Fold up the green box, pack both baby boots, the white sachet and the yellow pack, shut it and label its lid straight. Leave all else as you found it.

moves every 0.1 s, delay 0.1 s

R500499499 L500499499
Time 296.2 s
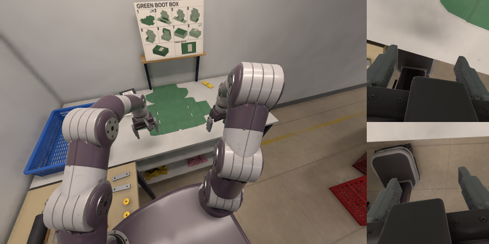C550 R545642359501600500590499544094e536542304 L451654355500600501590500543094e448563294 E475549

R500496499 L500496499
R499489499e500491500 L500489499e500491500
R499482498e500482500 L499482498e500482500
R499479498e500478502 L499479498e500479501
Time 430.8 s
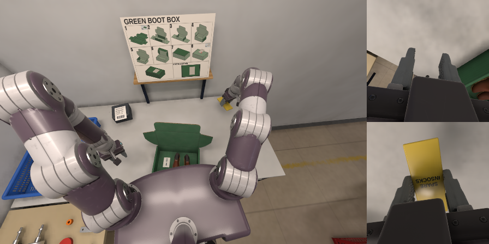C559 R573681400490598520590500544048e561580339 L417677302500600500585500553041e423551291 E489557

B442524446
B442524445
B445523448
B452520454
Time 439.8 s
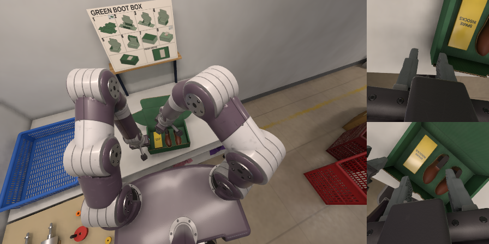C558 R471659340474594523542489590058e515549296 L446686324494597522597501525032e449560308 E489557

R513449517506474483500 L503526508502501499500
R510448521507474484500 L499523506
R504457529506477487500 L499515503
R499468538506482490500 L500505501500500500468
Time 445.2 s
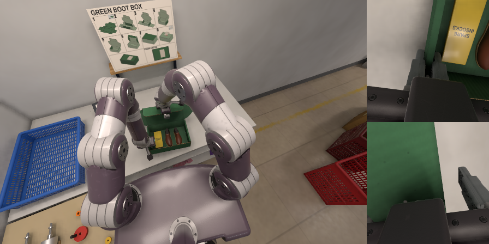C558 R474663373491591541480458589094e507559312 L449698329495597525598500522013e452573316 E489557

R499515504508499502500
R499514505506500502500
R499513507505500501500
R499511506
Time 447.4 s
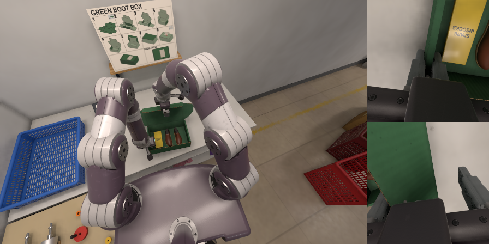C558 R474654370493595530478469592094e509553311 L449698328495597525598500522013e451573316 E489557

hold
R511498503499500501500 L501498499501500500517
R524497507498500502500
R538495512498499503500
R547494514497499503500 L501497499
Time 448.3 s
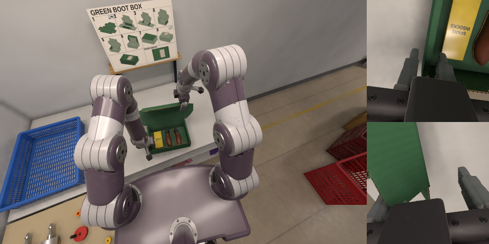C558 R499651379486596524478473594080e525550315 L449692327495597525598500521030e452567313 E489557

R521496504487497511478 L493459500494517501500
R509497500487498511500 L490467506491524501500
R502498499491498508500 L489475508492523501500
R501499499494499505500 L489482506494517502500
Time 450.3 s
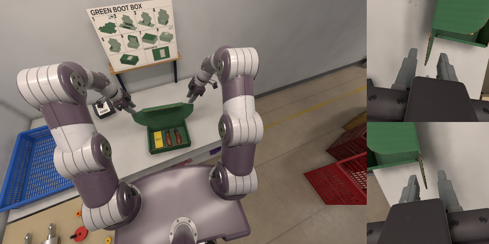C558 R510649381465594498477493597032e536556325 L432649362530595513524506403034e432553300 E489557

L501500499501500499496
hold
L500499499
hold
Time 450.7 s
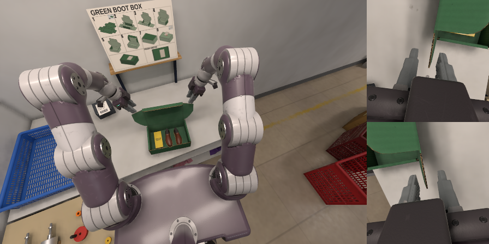C558 R510649381465594498477493597032e536556325 L432649363532594515523507403032e431554301 E489557

hold
R501511498 L500511498
R502522498 L500522497
R502526498 L500526497
R501523499500501500486 L500523497499499500486
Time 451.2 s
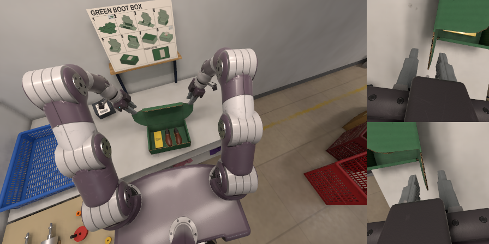C558 R510654381465594498477493597032e536558327 L432653363532594515523507403031e430556303 E489557

R501517497498505500500 L500516497498494500500
R501510497496512500500 L500509497496487499500
R501503495492527501500 L502504494493473495500
R501500492488541502500 L503500492490460492500
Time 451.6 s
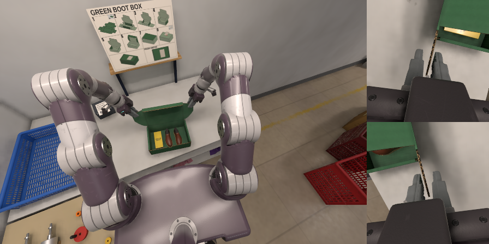C558 R510662380465594498485497599018e536562329 L432661362532594514532504405017e429559305 E489557

R501498488486546504500 L505498489490454490500
R499497485486546505500 L507497487490454490500
R496497483487543507500 L511497487492457488500
R493497482488541510500 L514497488494459486500
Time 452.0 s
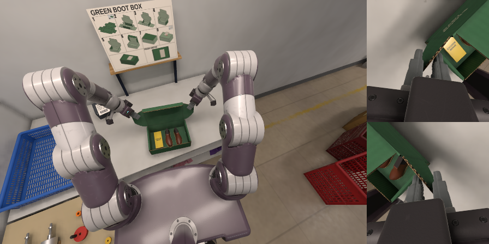C558 R510662376461592504546515588019e537558326 L434661358533592522580485442019e429556302 E489557

R490497483488538511500 L517497489494462485500
R486498483486537511500 L520497491492463484500
R484498486485534511500 L521498495491466484500
R484499490486531510500 L519499498492469485500
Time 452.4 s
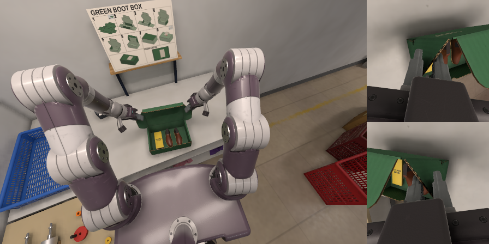C558 R506661370453587513582537544019e537554321 L440660354536587533593463498019e431552298 E489557

R490499494490520506500 L512499499495480490500
R498500497497504501500 L504500498498496497500
R508499501508482495500 L493499497504518508500
R516497504516464490510 L484497496510537516510
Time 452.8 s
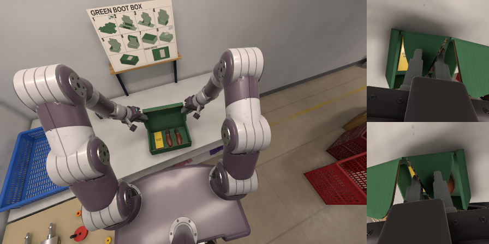C558 R502661367450585516587548514020e535553320 L445660353537585537583452527020e434551298 E489557

R519492507520454488500 L480492497512546520500
R519488508520451487540e505495503 L479488499512549520540e498498497
R518484509519450488540 L480484501512551519540e497496497
R515483512518450489534 L480483504512550518535
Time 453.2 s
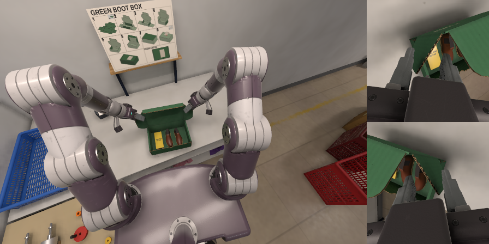C558 R509658370456589510565524572060e538552320 L438658353535589529591476466059e432550296 E489557

R514489526517452490500 L475489516511547516500
R513498538516457492500 L471498528511543514500
R511508540514464494500 L472508531510537512500
R509515533512471495500 L477515525508529510500
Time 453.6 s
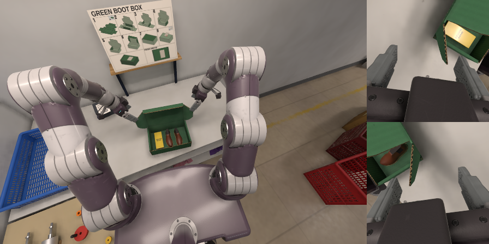C558 R515654381464593505504497600094e538556325 L428654360530593521550503413094e428554300 E489557

R506523516507483497500 L487523512504517506500
R502528502502494499500 L497527501
R500519496 L501519497
R500507497 L501507498500499500500
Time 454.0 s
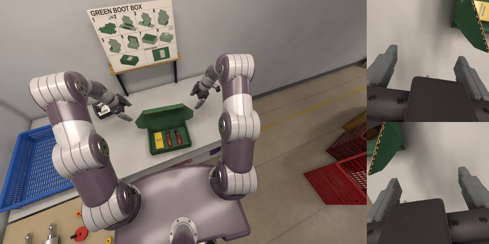C558 R518664388467594504476488596094e539565332 L422663365528594518523512403094e425562306 E489557

hold
L500499499
R500500499 L501500498
R499504496 L504504495
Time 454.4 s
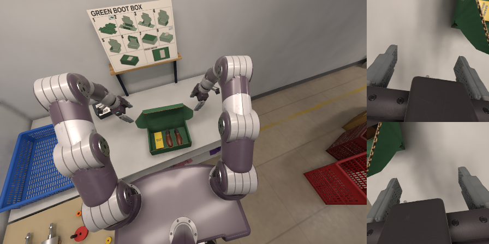C558 R518666388467594504476488596094e539566333 L422665365528594518523512403094e425564307 E489557

R497508492500499500500 L508508492500499500500
R492506485499499499500 L515506489499499500500
R487502480498500499500 L521502488498499500500
R483499478498500499500 L525500488
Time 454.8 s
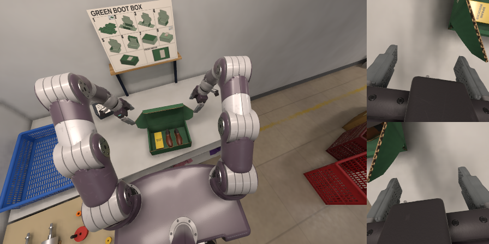C558 R516668385467594503475488596094e538566332 L425668363527594518524511404094e426563306 E489557

R481499480498500500500 L525499491498500499500
R480500484497500500500 L526499495497500499500
R478500488497500500500 L526500500497500499500
R476500490497500499500 L526500503498500499500
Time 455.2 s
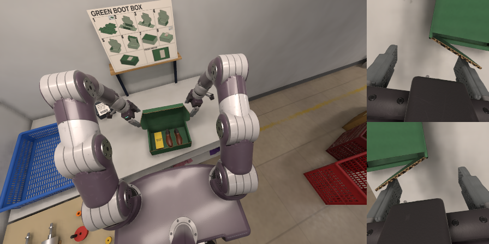C558 R508668378468595500476492597094e533563330 L436668360528595515525508403094e432561307 E489557

R477500492 L524500504498500499500
R484500495499500500500 L516500503
R492500497 L507499501
hold
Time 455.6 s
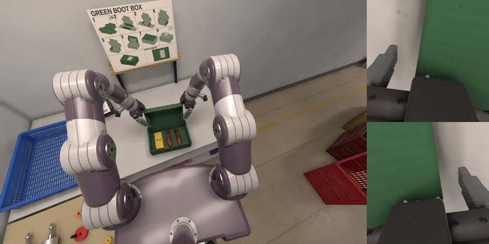C558 R499669374469595497475495597094e528563329 L445669361528595512524505403094e437561308 E489557

L501499499
R500499499
R500499499500500500460 L501499499500500500460
R500499499500500500460 L501499499500500500460
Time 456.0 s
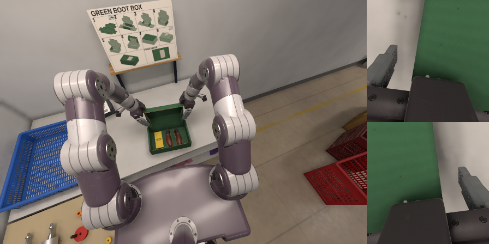C558 R499669374469595497475495597094e527563329 L445668361529595512524505403094e437561308 E489557

R500499499500501500460 L500499499500499500460
R500499499500501500460 L500499499500499500460
R500499499501500500465 L500499499500500501460
L501499499500500501490
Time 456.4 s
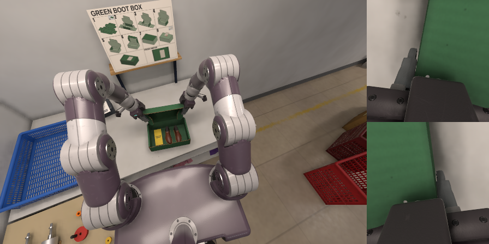C558 R499669374469595496475496597016e527564329 L445668361529595512525505403021e437561308 E489557

R500499499 L501499499500500500494
hold
R500499499500500500497
hold
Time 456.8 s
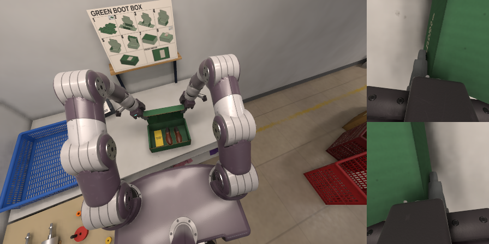C558 R499669374468595497475495597008e528563329 L445668361529595512524505403008e437562309 E489557

hold
L500500499501500500497
R500500499
hold
hold
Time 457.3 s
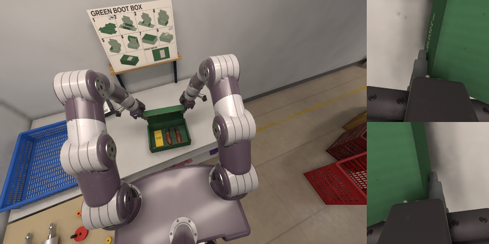C558 R499669374468595497475495597008e527563329 L445668361529595512524505403008e437562308 E489557

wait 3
R501499499500500499540 L500499498500499500540
R501498499500500499540 L500499498500499500540
R501498499500500500540 L500499499500500500540
R501499499500501500540 L499498499500500501540
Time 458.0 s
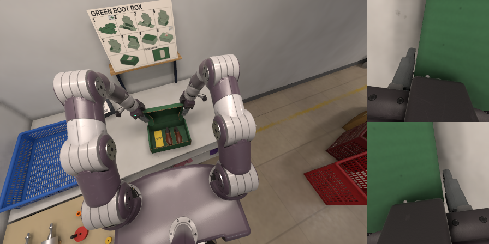C558 R499669374469595497475495597058e527563329 L445669361529595512525505403049e437561308 E489557

R504499500500501500535 L497498498500500501540
R508499501501500500500 L493498497501500500516
R516497504 L484497496
R524497507501500499500 L476494495501500500500
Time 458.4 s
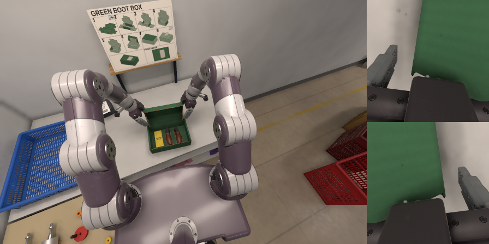C558 R501669375469595497475495597094e528563329 L443668361529595513525506403094e436561308 E489557

R530507511503501495500 L472482494502500502500
R530521514505501490460 L473469495503500503500
R524532514507501485460 L482456497503500505500
R515537513507501482460 L492448499503500506500
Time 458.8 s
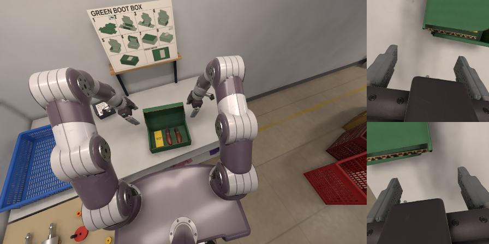C558 R513674380478597502476492597077e533565332 L432659359526595516525509404094e432557303 E489557

R508532510506501484460 L497443501503499506500
R504522507505501489460 L502446502503499506460
R502511503503501494477 L519460503501500507460
L538477505498500508460
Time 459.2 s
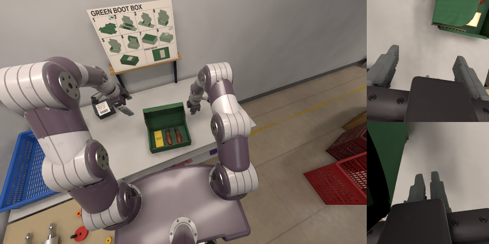C558 R516686384496600509475490596000e528574336 L432637360517596521525516405074e436546291 E489557

L550492507497499507500
L553500508497499506500
L552504507496499505500
L549504506497499505500
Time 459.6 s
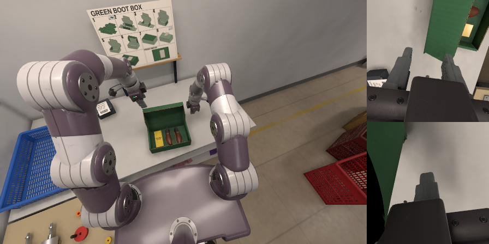C558 R516686385497599510475490596000e526575336 L452634363507598517524514404050e447544291 E489557

L539503504498499504500
L527502502499500502500
L514501500
hold
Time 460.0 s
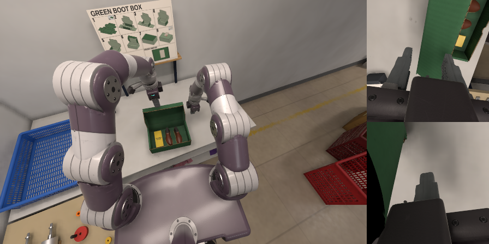C558 R516686385497599510475490596000e526574336 L467636365502599513524512404050e455547295 E489557

hold
hold
L500499499500500500500
L500501499
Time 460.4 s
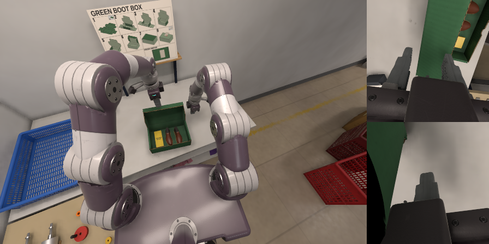C558 R516686385497599510475490596000e527574336 L467636365502599513524513404050e456547296 E489557

L500511501
L501522502
L501529502
L500531500
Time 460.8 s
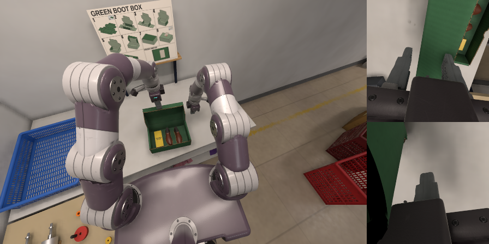C558 R516686385497599510475490596000e526574336 L468642366502599513524512404050e457550298 E489557

L499531498
L500527496
L503518485501500500500
L507514470501500499500
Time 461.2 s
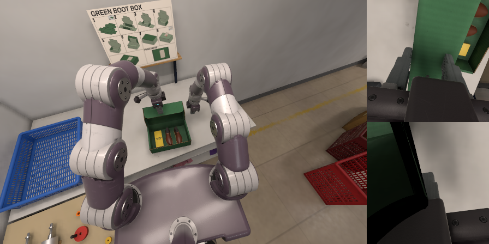C558 R516686385497599510475490596000e526575336 L468652366502599515525514404051e457554303 E489557

L508517464500500498500
L508521466499501498513
L507526467498501498500
R497500502 L507528468499501497500
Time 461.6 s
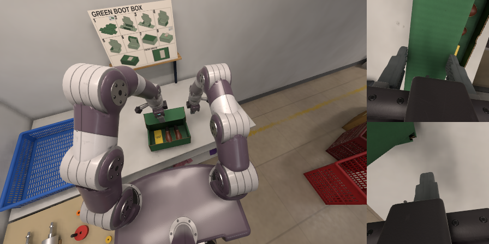C558 R516686386497599510475490596000e526575338 L471655354503598520524519405064e458549297 E489557

R486502502 L507526471500500497500
R471504501 L506525472501500498500
R458508494499500500500 L505524477
R449511486 L503522484
